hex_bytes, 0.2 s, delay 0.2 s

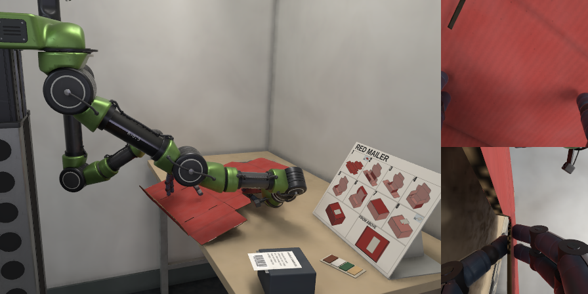R 108 477 1302, -67 11 73, -26 -96 -9, 0, tips 0 -10 144, 12 5 145, -12 4 146. L -128 507 1354, 29 95 10, 82 -19 -55, 126, tips 0 75 146, 12 -75 146, -12 -74 147. Base. Camera 553, 0 24 97, 100 -2 0

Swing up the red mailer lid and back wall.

800800800800800800FFF8008008008008008008008008007FF7F9802800800800000800800800800800800800800800800800800
